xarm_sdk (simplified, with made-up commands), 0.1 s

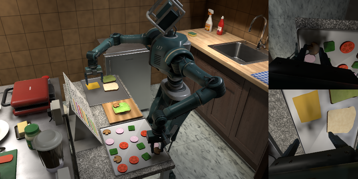R 532 -151 92, 0 0 -100, -99 -15 0, 100. L 283 548 36, 0 0 -100, 100 -8 0, 40. Base. Camera 601 1332 915, -21 -83 -52, -97 24 0
right.set_servo_cartesian([532.2, -150.6, 92.0, 179.8, 0.0, -81.6])
right.set_gripper_position(776)
left.set_servo_cartesian([283.0, 548.1, 36.4, 179.9, 0.0, 85.1])
left.set_gripper_position(311)
base.move(0.0, 0.0, 0.0)

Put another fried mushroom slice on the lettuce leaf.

right.set_servo_cartesian([532.4, -150.6, 91.9, 179.8, 0.0, -81.6])
left.set_servo_cartesian([295.7, 509.1, 50.6, 179.9, 0.0, 81.3])
left.set_gripper_position(307)
base.move(-0.1, 0.2, 0.0)
